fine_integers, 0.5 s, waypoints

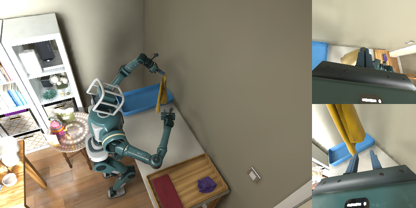R 530 -37 1095, 33 87 -37, 93 -36 0, 34. L 531 105 1382, 72 -30 -62, -19 -95 25, 2. Base. Camera -37 -1085 2451, 27 62 -73, 93 -36 4
53044,-3733,109535,-17956,-12365,-12159,3361,53144,10482,138241,25798,-993,11704,191,0,0,0

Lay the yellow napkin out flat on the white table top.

52667,-2714,109547,-19061,-11338,-12878,3585,53970,10284,138182,26484,1783,12567,0,0,-12,0
